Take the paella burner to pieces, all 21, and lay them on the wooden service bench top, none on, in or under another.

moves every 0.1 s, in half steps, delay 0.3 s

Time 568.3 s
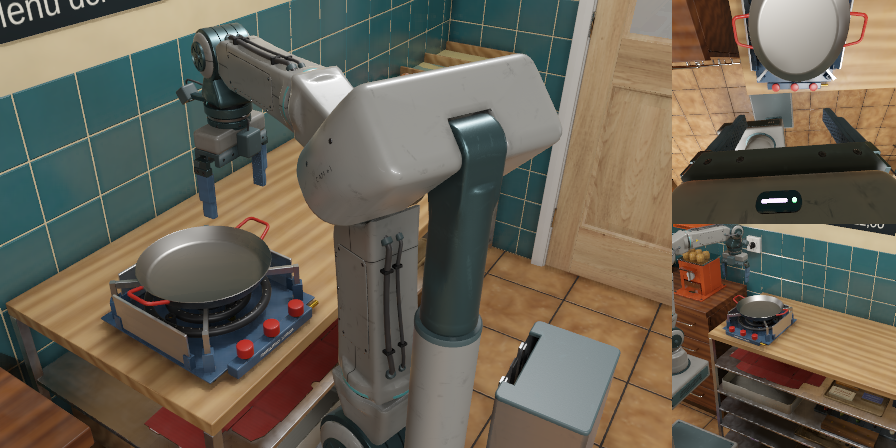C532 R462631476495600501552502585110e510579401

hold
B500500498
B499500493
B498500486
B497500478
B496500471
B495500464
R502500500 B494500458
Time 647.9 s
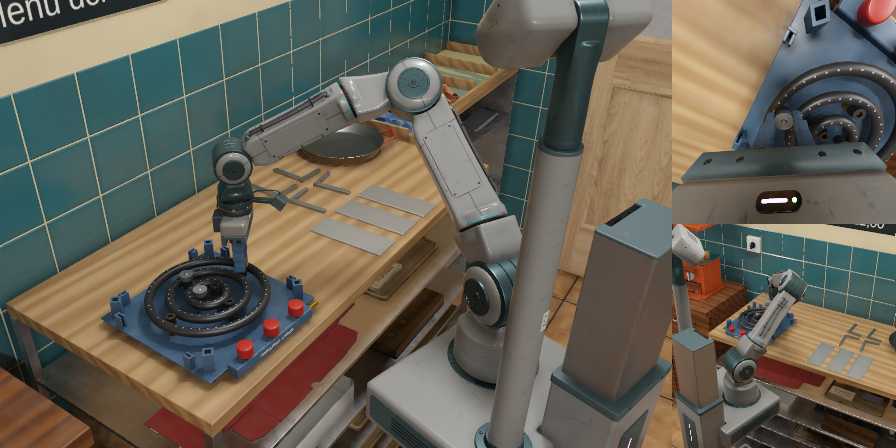C532 R456697522505600502499502400024e537607533

hold
R500500500500528500500
R500500500500576500500
R500500500500608500500
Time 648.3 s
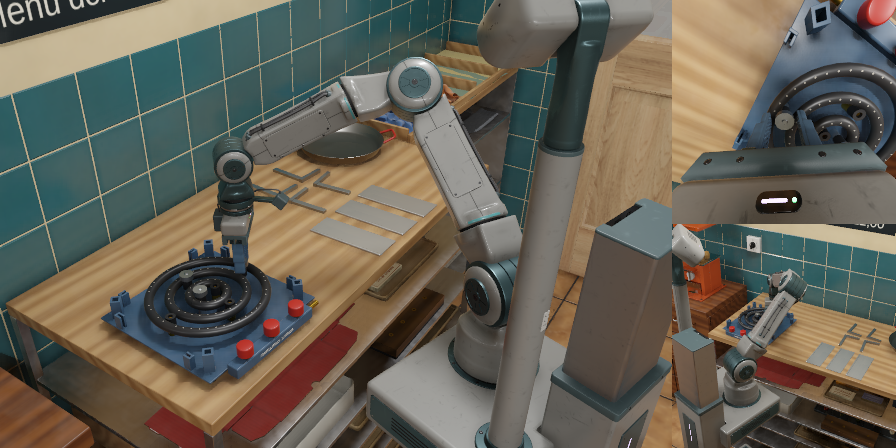C532 R456696522505600502499502400036e537607533

R500498500500616500500
R500498500500616500500
R500500500500618500500
R500500500500618500500
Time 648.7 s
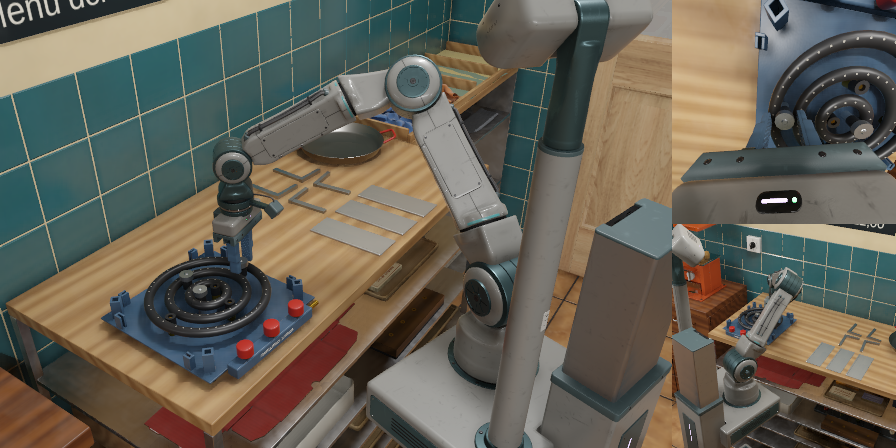C532 R456696521505600499452502412036e536604528

R500498500500618500500
R500498500500618500500
R500500500500618500500
R500500500500618500500
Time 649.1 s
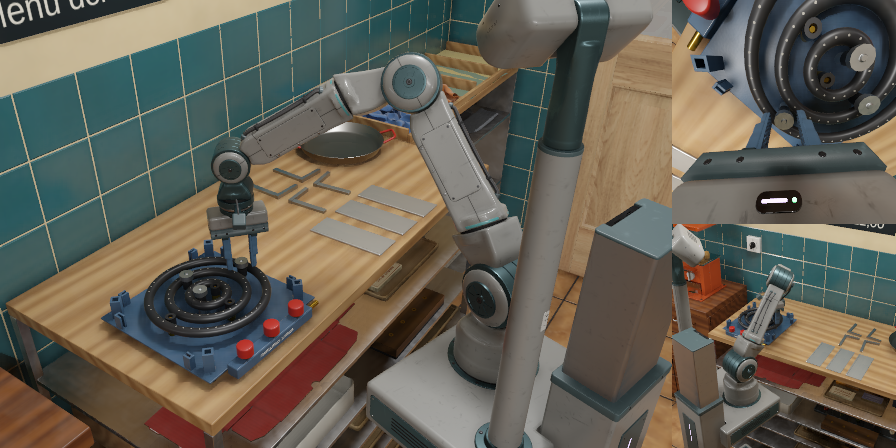C532 R454696521502600495400502493036e534599517

R500500500500616500500
R500500500500616500500
R500500500500618498500
R500500500500618498500
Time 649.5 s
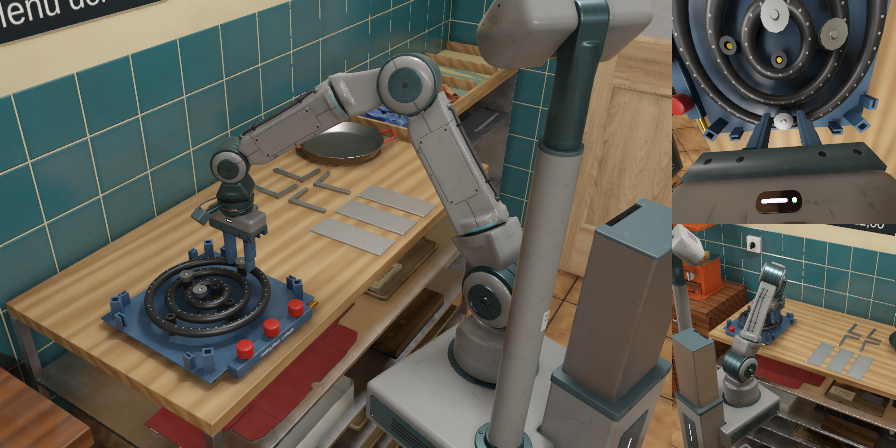C532 R453696522497600495432502573036e532596510

R500500500500618500500
R502500500500618500500
R502500500500618500500
R500500500500616500500
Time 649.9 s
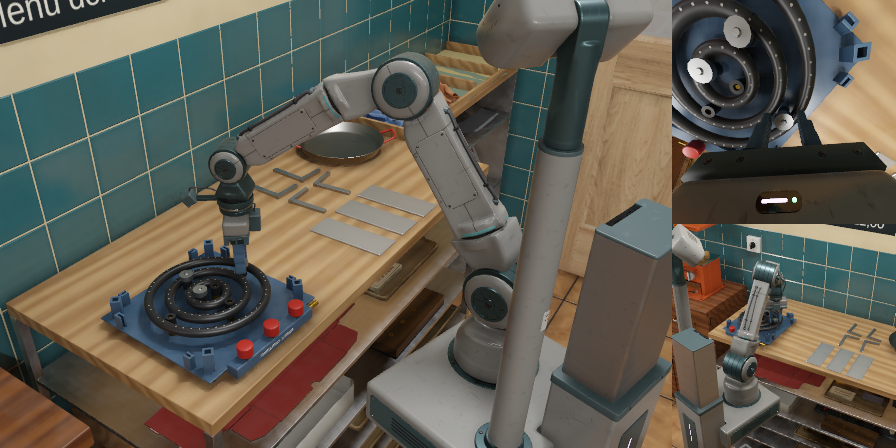C532 R453696524495600499515502599036e529595503

R500498500500616500500
R500498500500618500500
R500500500500618500500
R500500500500618500500e494498483
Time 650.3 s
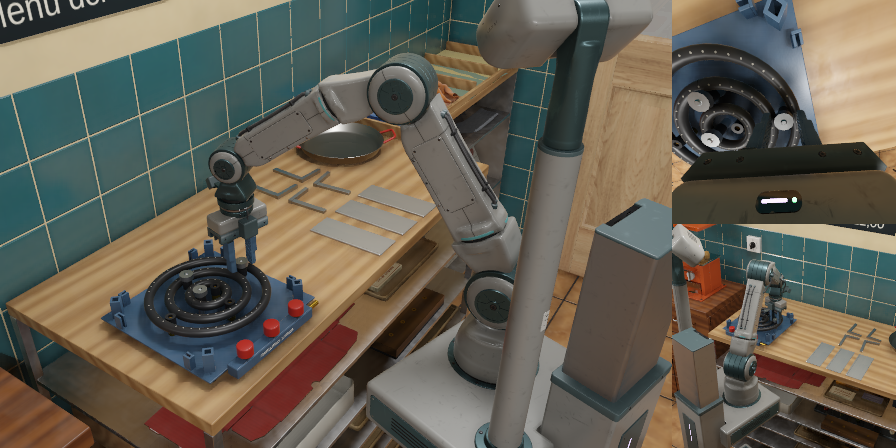C532 R455696524496600503586502551036e528594498

R502500500500618500500
R502500502500618500500
R500500500500618500500
R500500500500618500500
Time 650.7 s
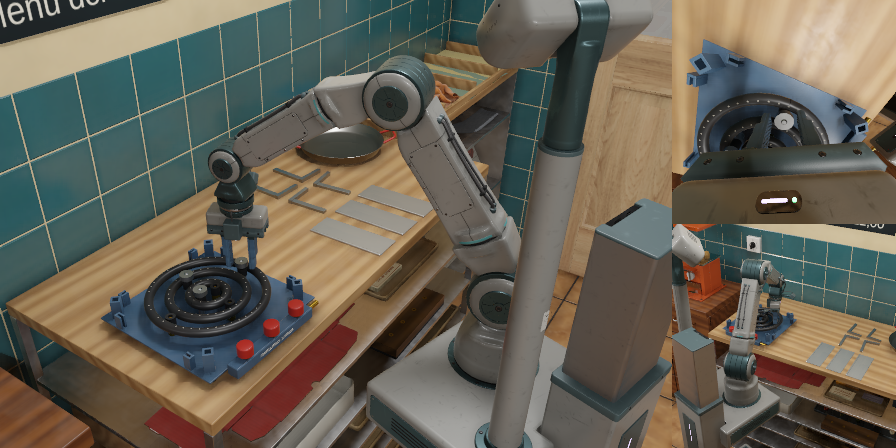C532 R456696523500600505593502464036e526594493

R500498500500616500500
R500498500500610500500
R500498500500600500500
R502500500500572500485
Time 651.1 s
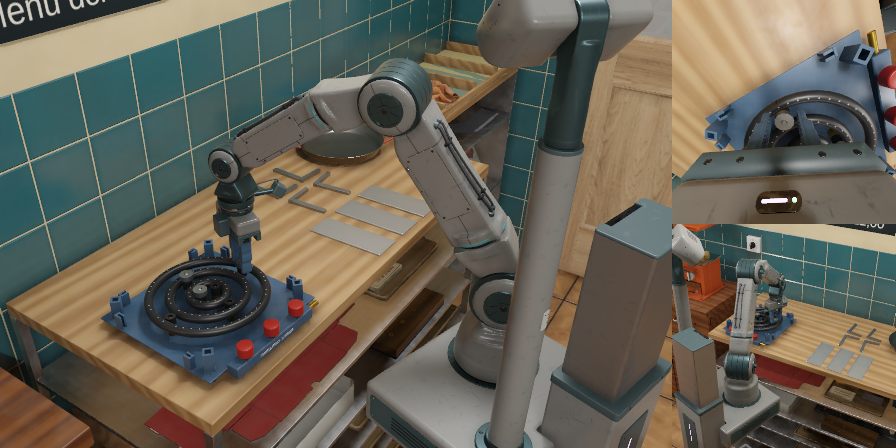C532 R456696522504600503531502405036e524594488

R502500500500534498500
hold
R502500500500500500500
R500500500500476500500
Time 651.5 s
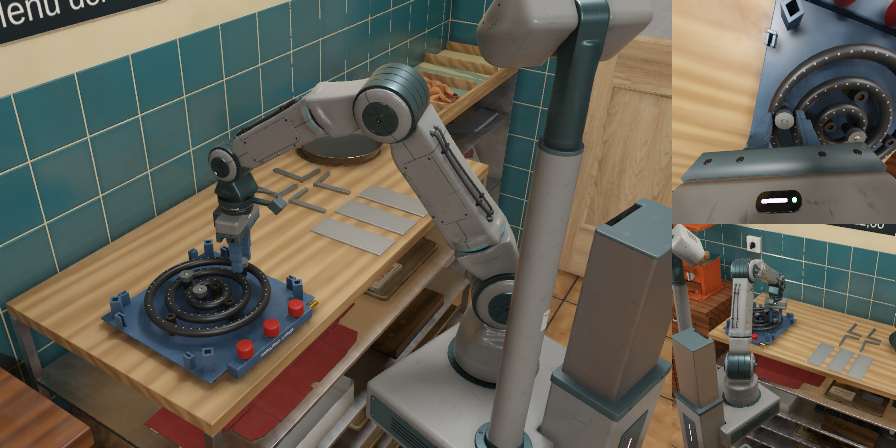C532 R456696521505600500471501404026e523595485

R502502500500434500500
R500502500500402500500
R500502500500388500500
R500502500500382500500
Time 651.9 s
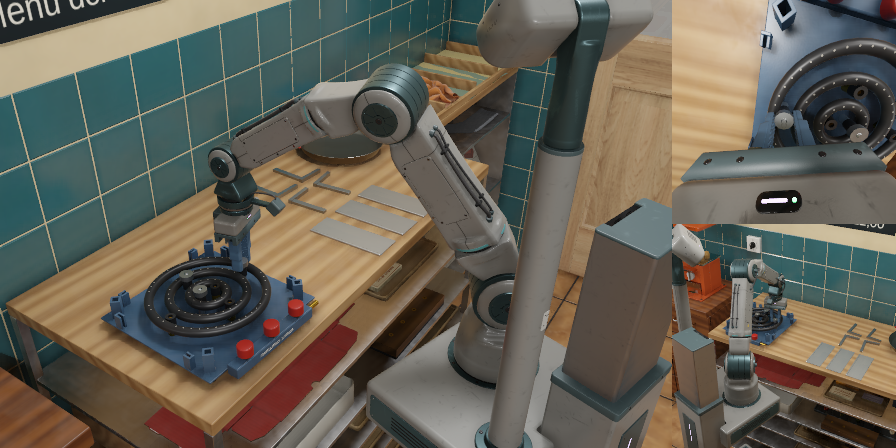C532 R456696521505600500474502404026e522595485

R500502500500382500500
R500502502500382500500
R500502502500380500500
R500502502500380500500
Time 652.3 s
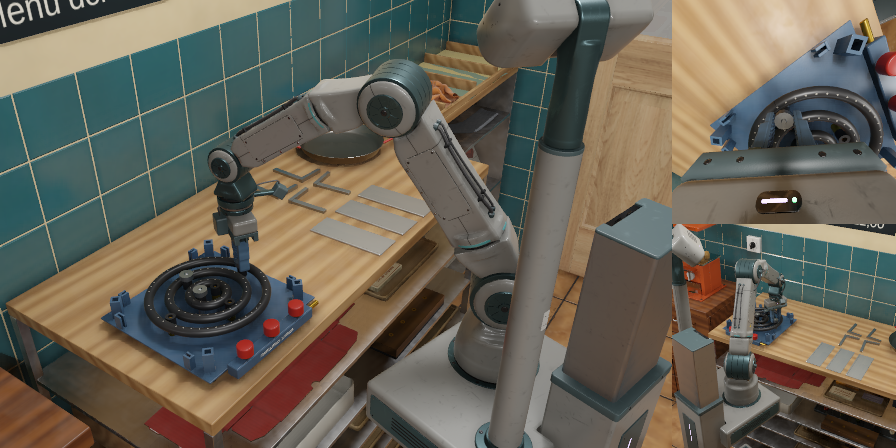C532 R456696522503600504551502414026e524594489

R500502500500382500500
R500502500500382500500
R500502500500382500500
R500502500500382500500
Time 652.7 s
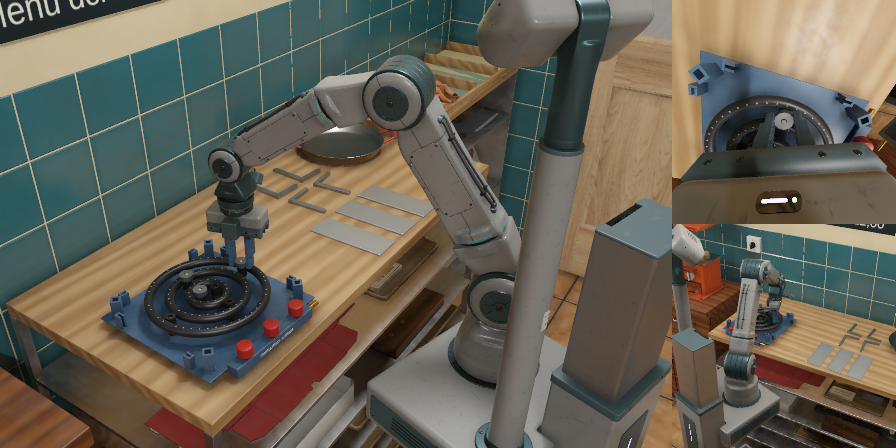C532 R456696524499600505599502486026e527594495

R500502500500380500500
R502502500500380500500
R502502500500382498500
R502502500500382498500
